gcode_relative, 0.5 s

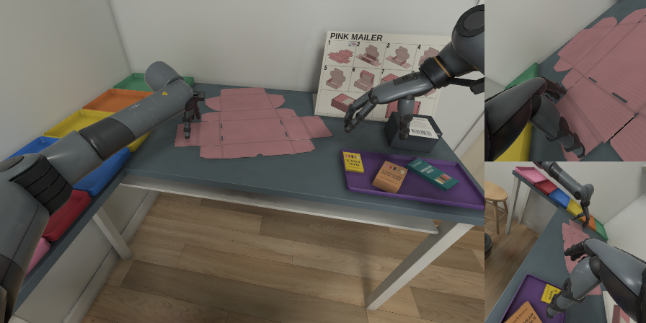R 632 -229 941, 0 0 -100, 21 98 0, 96, tips 17 -13 122, 29 106 123, 6 107 125, -18 107 121. L 765 282 823, 0 0 -100, -100 -10 0, 96, tips 17 13 122, 29 -106 123, 6 -107 125, -18 -107 121. Base. Head 9 41. Camera 134 13 1242, 74 11 -66, 15 -99 0

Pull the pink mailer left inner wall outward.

T2 G91 G1 X-0.7 Y22.3 Z-4.8 A0.0 B0.0 C-0.3 S96.0
